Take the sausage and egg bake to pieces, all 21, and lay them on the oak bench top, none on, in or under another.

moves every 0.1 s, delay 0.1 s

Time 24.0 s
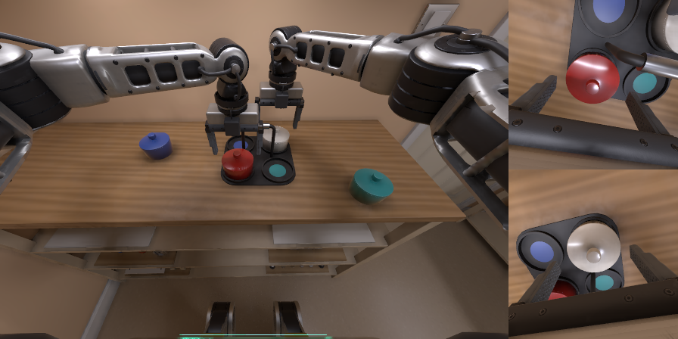C548 R518580366500600500600500501106e559522307 L489580336500600500600500500107e424522303 E500548

R500523500 L499520500
R500514500 L500512500
R500507500 L500506500
R501503500 L500504500
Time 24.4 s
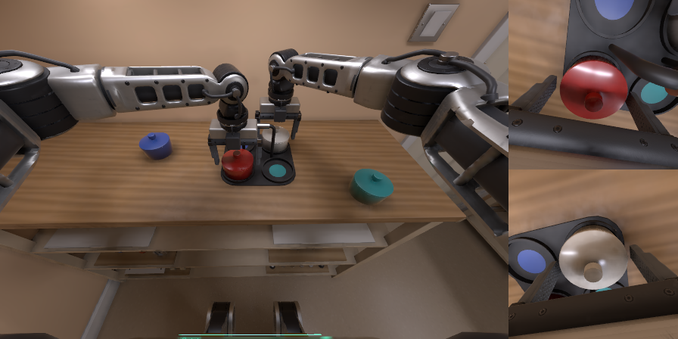C548 R518589366500600500600500501106e559526308 L488589336500600500600500500107e424526303 E500548

hold
R500501500
R500500500500500500476 L500499500500500500476
hold
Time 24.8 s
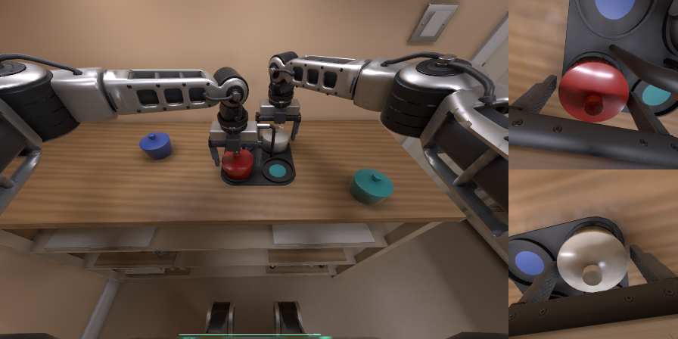C548 R518590366500600500600500501106e560527308 L488590336500600500600500500107e424527304 E500548

L500500500
R500500500
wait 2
R501488500 L499489500
R505478499500502500500 L496479499500499500500
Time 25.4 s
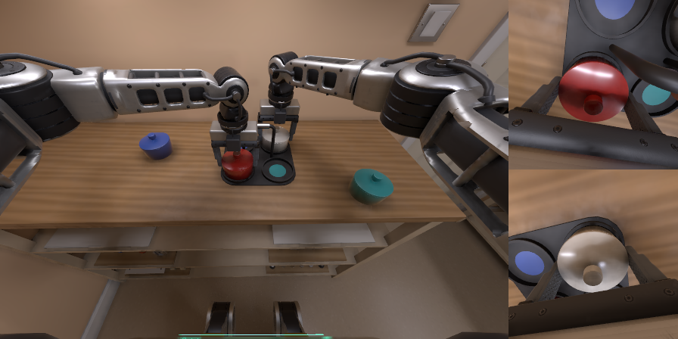C548 R518590366500600500600500501091e559527308 L488590336500600500600500500092e424527304 E500548

R514478498500511500500 L487477498500492499500
R523487496500521500500e522488497 L477482496500484499500
R532494496500527500500e529488495 L465491494500479500500
R536497494500530500500e533492493 L457498491500475501500
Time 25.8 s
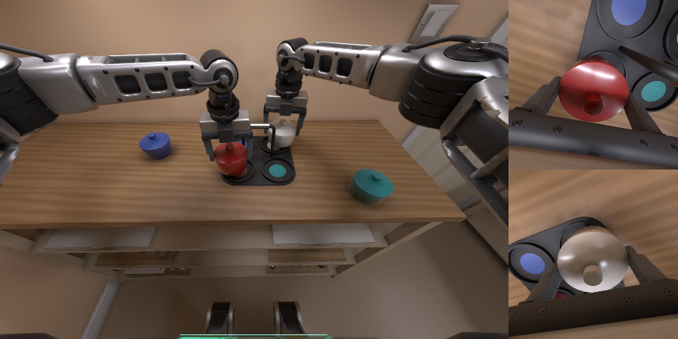C548 R524583366500600500599500484091e566522307 L482582335501600500599499513092e418523301 E500548

R538498494500532500500 L454502491500473500500
R538499494500532500500 L455502493500474500500
R539500494500532500500 L454500493500474500500
R538501494500532500500 L454498491500473500500
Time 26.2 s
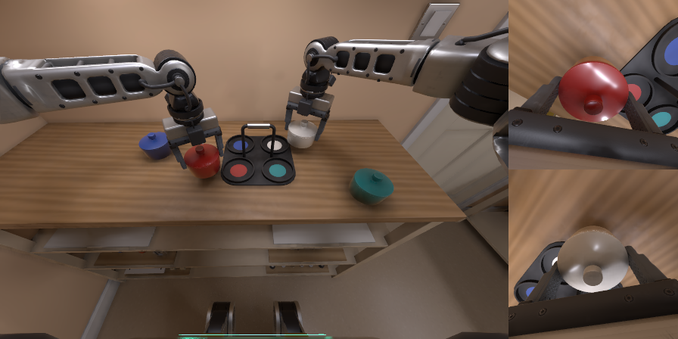C548 R540583363500600500580500441091e580519303 L463582332501600500587499550092e402523292 E500548

R538500494500532500500 L455498491500473500500e470498472
R539499495500532500500 L456498492499474501500e474499473
R540499494500532500500 L457499493499474501500e477501473
R537500493500532500500 L459501493500474500500e479501472
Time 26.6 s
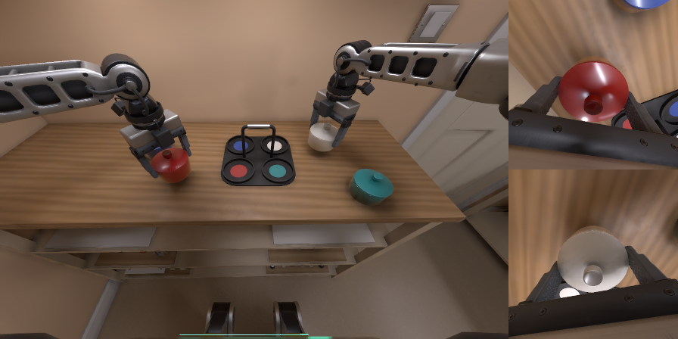C548 R558584361500600501542501409091e592519298 L443583328500600500559500581092e389524280 E500548

R531500494500532500500 L462502493500473500500
R525502496500530500500 L466504493500475500500
R522510497500519500500 L473512495500485500500
R519518497500507500500 L481519497500495501500
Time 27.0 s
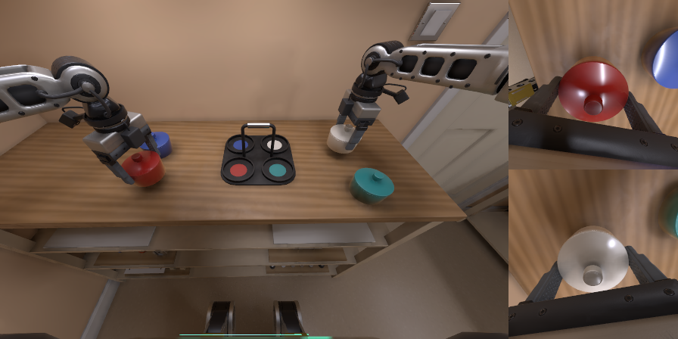C548 R572584359500600501495501400091e600518293 L426583325500600500523500597092e381524268 E500548

R512518498e504505498 L489517498
R504513499e500503501 L495511499
R499505500e499501501 L499505500
R499503499500500500515 L500503500500500500515
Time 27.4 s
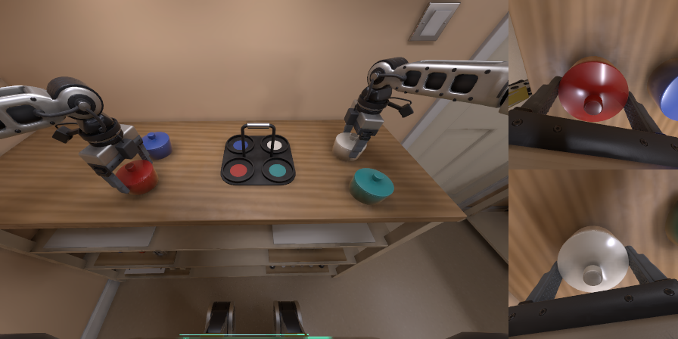C548 R577591358500600500489500401092e602521292 L420591324500600500518500598092e379527265 E500548

hold
L500501500
hold
hold
hold
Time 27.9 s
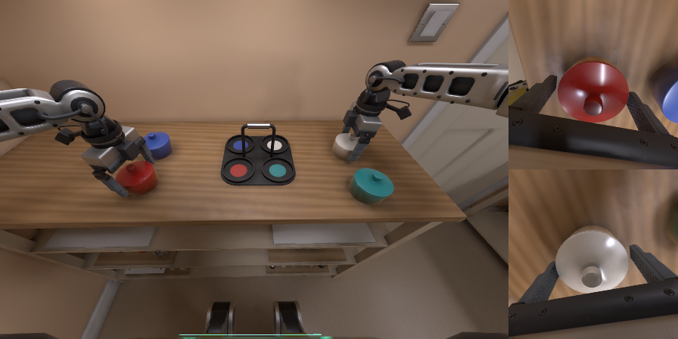C548 R577592358500600500489500401107e602521292 L420591324500600500518500598107e379527266 E500548

R500490500 L500490500
R501480500 L500479500
R502472500 L500472500
R502469501500500500460 L500470499500500500460
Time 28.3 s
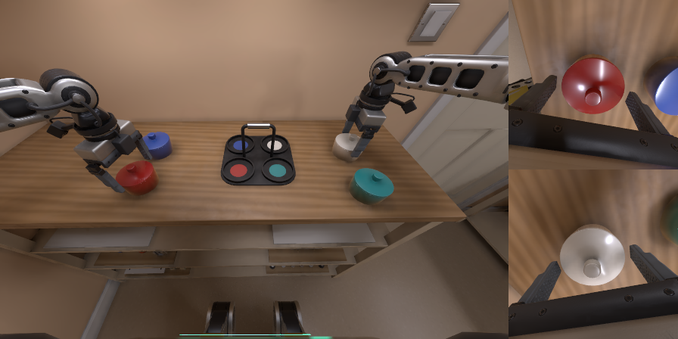C548 R577586358500600501489501401107e603520291 L420585324500600500518500598107e379526265 E500548

R502474500500500500460 L500475499500500500460
R502484499500500500460 L500484500500500500460
R501493499500500500480 L501492501499500500478
hold
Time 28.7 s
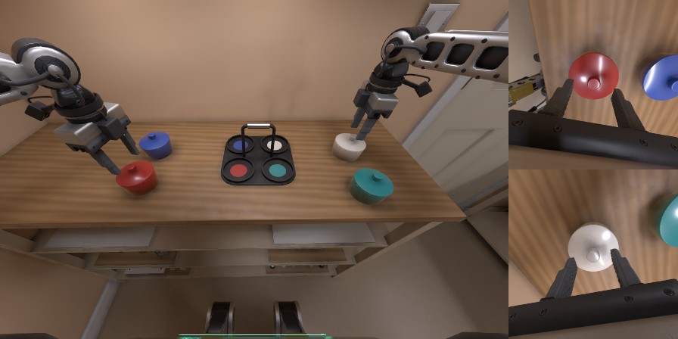C548 R578577358500600501489501401046e603516290 L420576324500600500518500598047e379523265 E500548

L500500500500500500500
hold
hold
hold
R499508501 L500509500
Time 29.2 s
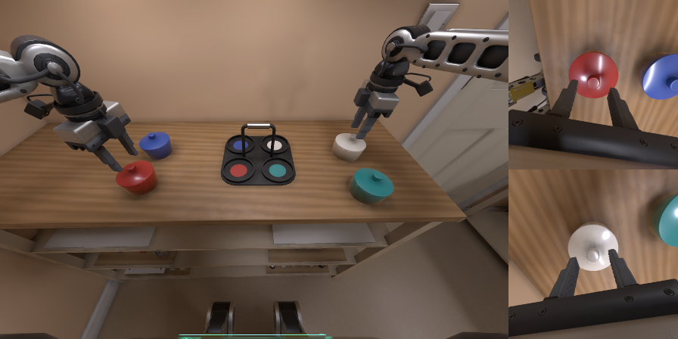C548 R578577358500600501489501401046e603515290 L420576324500600500518500598047e379523265 E500548

R498516502 L500517499
R498517501 L500517500
R499512500 L501513500
R500507499 L501508501
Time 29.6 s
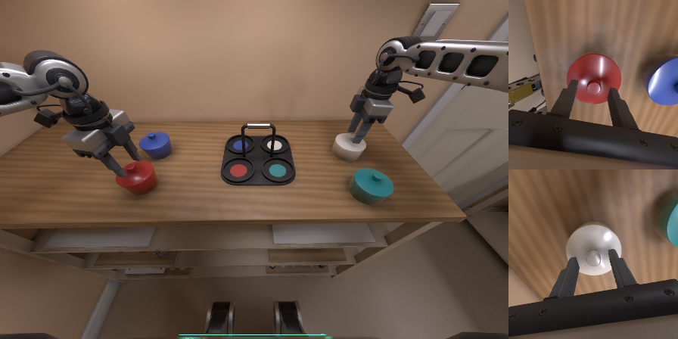C548 R577582358500600501489501401046e603518291 L420581324500600500518500598047e379525265 E500548

R500503500 L500504501
hold
hold
R500500500500500500467 L500500500500500500467
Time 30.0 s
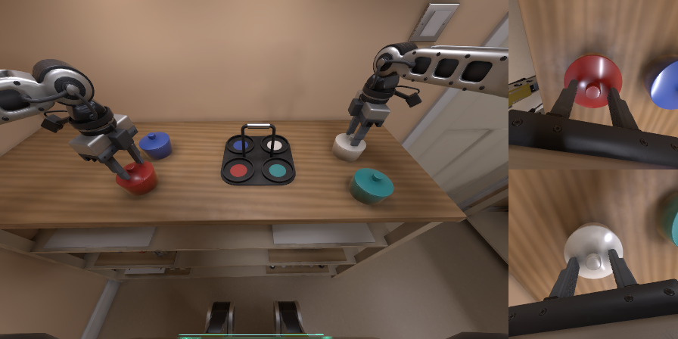C548 R577584358500600501489501401046e603518291 L420583324500600500518500598047e379525265 E500548

hold
hold
hold
hold
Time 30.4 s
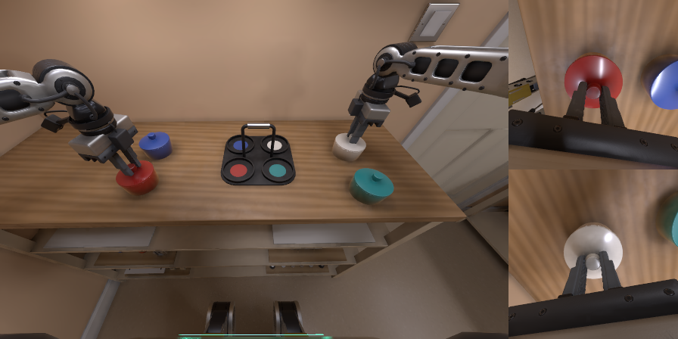C548 R577584358500600501489501401021e603519291 L420583324500600500518500598021e379525265 E500548

hold
R501490499500500500490 L498488500500500500490
R505482499 L493478499
R517482500 L478481497
R529489501 L461491495
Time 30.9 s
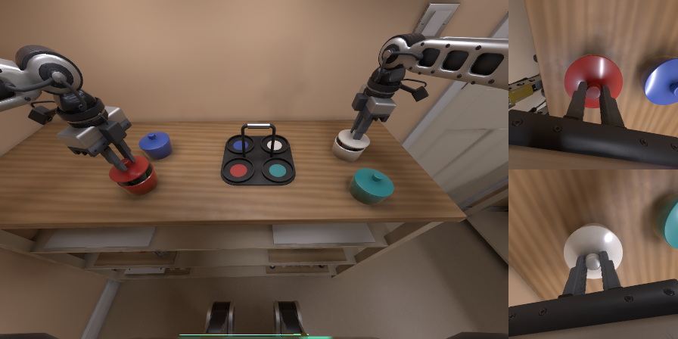C548 R579579358500600501489501401021e603517290 L418578324500600500518500598021e378524264 E500548

R536496502 L452498494
R540502502e506501495 L450502493
R542505503 L450503493
R540506503 L450504494
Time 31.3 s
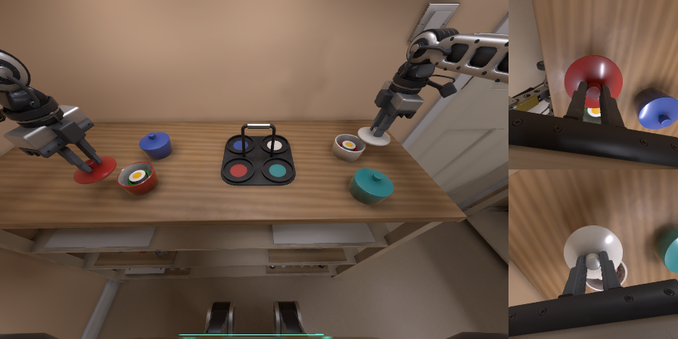C548 R593578359499600501489501401021e606517288 L400577321500600500518500598021e374526254 E500548

R533516501 L453511494
R524525501500500499500 L459519495
R513528501 L474527497
R504525500 L489531500
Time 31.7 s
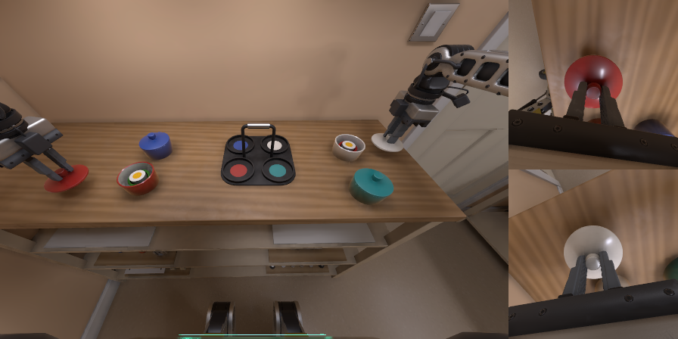C548 R609586360500600500489500401021e607522288 L378584318500600500518500598021e372528247 E500548

R501518500 L497524500
R501511500 L501515499
R501505500 L501508499
R500503500500500500521 L500504500500500500521
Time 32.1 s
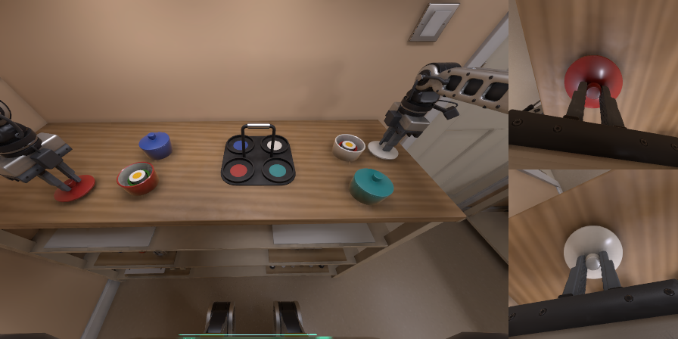C548 R609593360500600501489501401021e607526288 L377593318500600500518500598021e372529246 E500548

hold
hold
hold
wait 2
R500491500 L501489500
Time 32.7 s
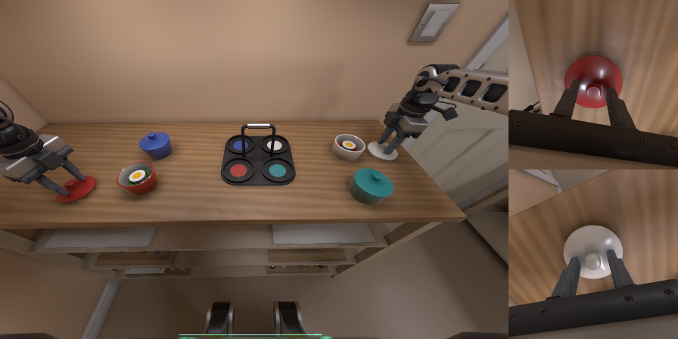C548 R609594360500600501489501401042e606526289 L377594318500600500518500598042e372529247 E500548

R499482500 L505477500
R494475499 L516472501
R487475499e502493498 L528475503500500500511e501492505
R475483499e499488499 L539485504
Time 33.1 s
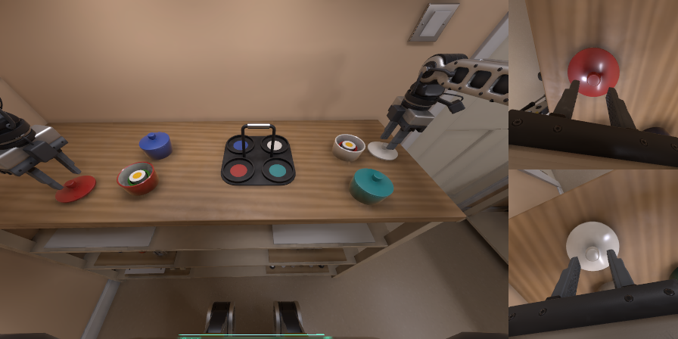C548 R608587360500600501489501401042e607523288 L380586318500600500518500598042e372528246 E500548

R465494498500500500511 L546496505
R459500498 L549502506
R459503498 L550501508
R463502498 L548501508e509495525
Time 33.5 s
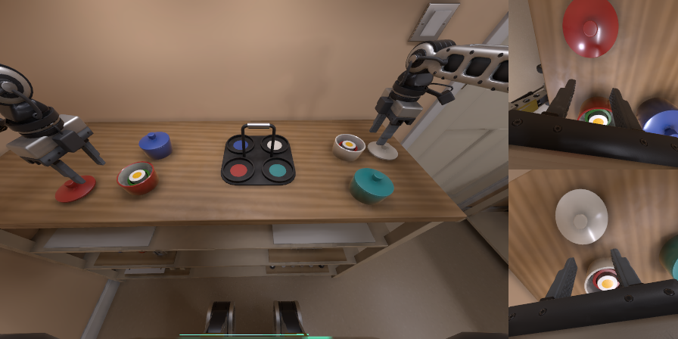C548 R594583359500600501489501401053e606519288 L399582321499600500518500598053e374526253 E500548

R468501498 L544501507e509494523
R476500499 L534501505e509496520
R483500500 L522502503
R491500500 L511501501
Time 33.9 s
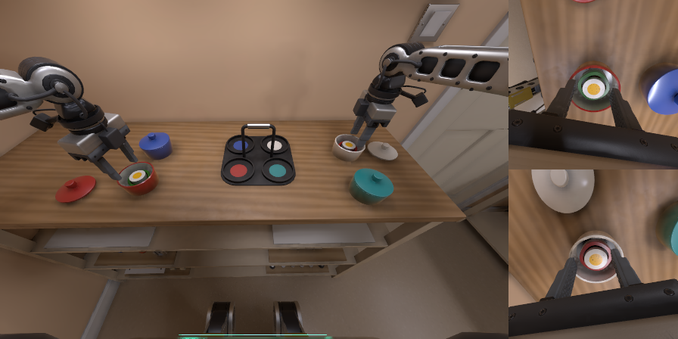C548 R580584358500600501489501401053e604518290 L418583324499600500518500598053e378525264 E500548

R497500499
hold
hold
R501509501 L499509501
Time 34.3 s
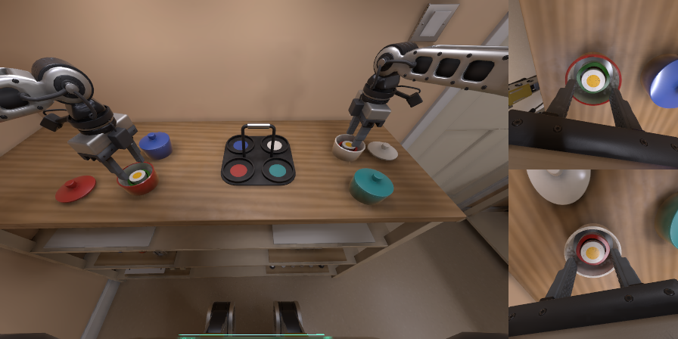C548 R578584358500600501489501401053e603518291 L421583324499600500518500598053e379525265 E500548

R502517501 L499518501
R501517501 L500519501
R500512500 L500514500
R500507499 L499508500
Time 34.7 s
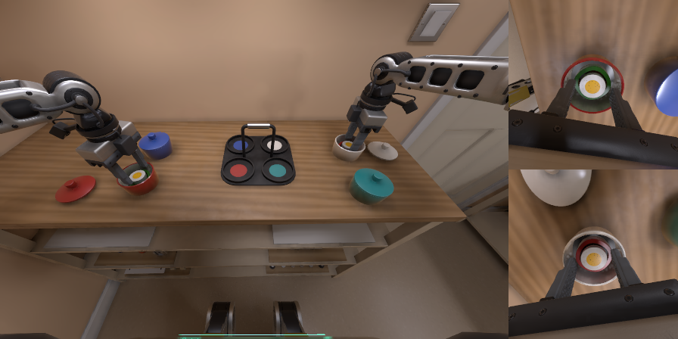C548 R578588358500600501489501401053e603520291 L420588324500600500518500598053e379526266 E500548

R500504499 L499504500
hold
hold
R500500500500500500483 L500500500500500500483
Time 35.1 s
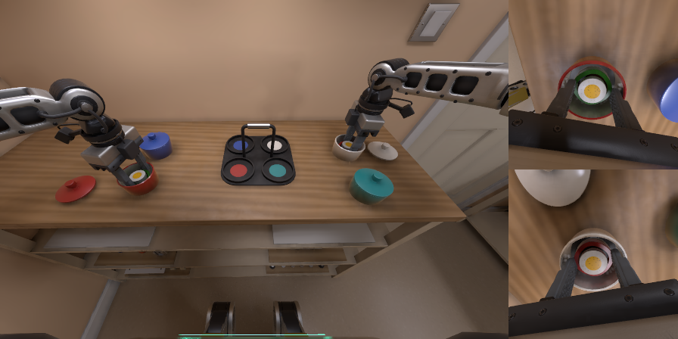C548 R578591358500600501489501401053e603521291 L420591324500600500518500598053e379527266 E500548

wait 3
R500500500500500500496
L500500500500500500496
hold
hold
R500486500 L500491500
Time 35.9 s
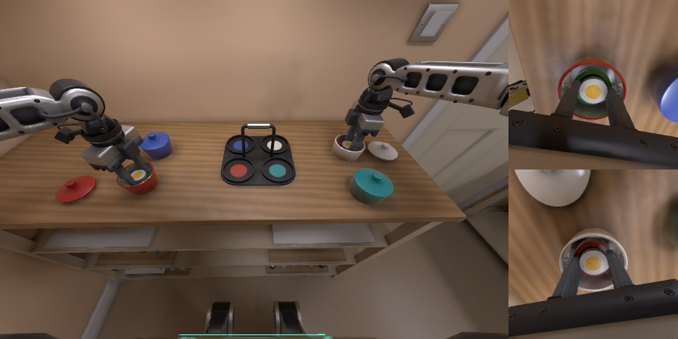C548 R578591358500600501489501401040e603521291 L420591324500600500518500598040e379527266 E500548

R502472499 L499482500
R514471492 L495474501
R529480485 L489472503
R540491481 L477480507
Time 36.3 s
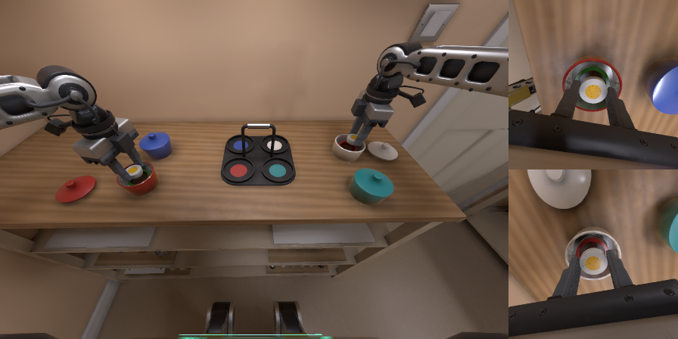C548 R581582357500600501489501401040e605518289 L419584325500600500518500598040e379525265 E500548

R546500480e523500475 L466492510
R548505480499500500500e521503475 L462502510
R548506480e519504475 L464508510
R549508478 L473519507
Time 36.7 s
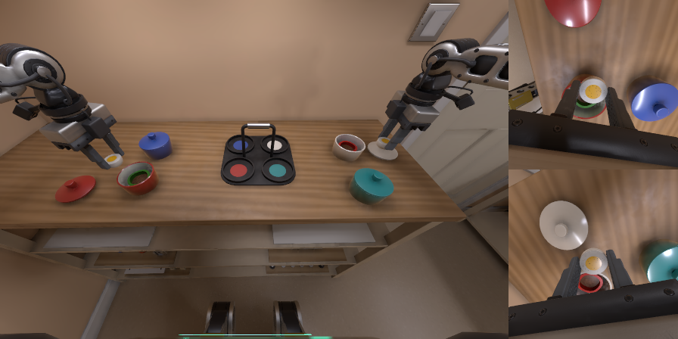C548 R597580349500600501489501401040e616518278 L408579328500600500518500598040e377525262 E500548

R545511479 L482528504
R530522486 L490529502
R515531494 L496525502
R506528498 L499518501
